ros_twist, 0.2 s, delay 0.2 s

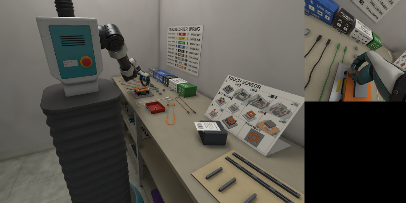R 449 -567 80, -1 0 -100, -39 -92 0, 15, tips 9 31 124, 24 63 126, 6 60 124, -10 43 56, -22 42 51. Base. Camera -815 46 534, 80 -44 -41, -48 -88 -1

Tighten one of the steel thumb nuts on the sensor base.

twist: {linear: {x: 0.001, y: -0.004, z: 0.002}, angular: {x: -0.01, y: 0.00, z: -0.73}}
gripper: {position: 0.002}
thumb: {thumb_x: -0.019, thumb_y: -0.010, thumb_z: 0.006}
index: {index_x: 0.002, index_y: 0.013, index_z: 0.005}
middle: {middle_x: 0.000, middle_y: 0.000, middle_z: 0.000}
ring: {ring_x: 0.000, ring_y: 0.000, ring_z: 0.000}
little: {little_x: 0.000, little_y: 0.000, little_z: 0.000}
cmd_vel: {linear: {x: 0.000, y: 0.001}, angular: {z: 0.00}}
